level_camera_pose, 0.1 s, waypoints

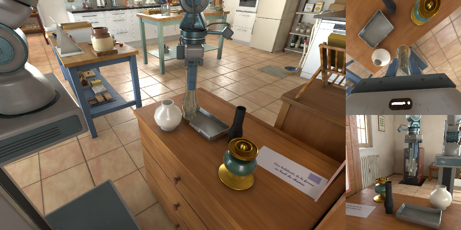R 52 241 519, -1 100 0, -2 0 -100, 33. Camera 533, -1 57 82, 100 1 0
R513560380499600500498500400033

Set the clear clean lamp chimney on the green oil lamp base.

R521555372500600500499500400028
